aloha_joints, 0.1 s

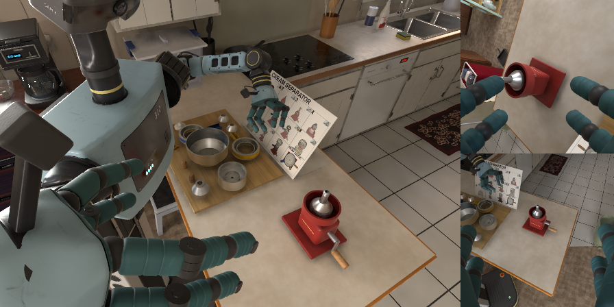R joints 25 86 40 107 -40 96 -107, 309 -297 660, 40 75 -53, 89 -45 4, 112, tips 19 -66 131, 19 66 131, -19 66 131, -19 -66 131. L joints -39 59 47 132 107 -76 -17, 360 273 322, 30 -66 -69, -70 34 -63, 56, tips 19 36 119, 19 -36 119, -19 -37 119, -19 36 119. Torso joints 899. Base. Camera 385 -415 864, -15 71 -69, 98 21 0
[-0.679, 1.024, 0.814, 2.300, 1.876, -1.321, -0.295, 0.50, 0.019, 0.036, 0.119, 0.019, -0.036, 0.119, -0.019, -0.037, 0.119, -0.019, 0.036, 0.119, 0.428, 1.495, 0.692, 1.873, -0.690, 1.683, -1.865, 1.00, 0.019, -0.066, 0.131, 0.019, 0.066, 0.131, -0.019, 0.066, 0.131, -0.019, -0.066, 0.131, 0.899, 0.000, 0.000, 0.000]

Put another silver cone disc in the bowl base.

[-0.744, 1.013, 0.966, 2.225, 1.805, -1.504, -0.277, 0.51, 0.019, 0.036, 0.119, 0.019, -0.036, 0.120, -0.019, -0.036, 0.119, -0.019, 0.036, 0.119, 0.428, 1.497, 0.692, 1.873, -0.690, 1.683, -1.865, 1.00, 0.019, -0.066, 0.131, 0.019, 0.066, 0.131, -0.019, 0.066, 0.131, -0.019, -0.066, 0.131, 0.899, 0.000, 0.000, 0.000]
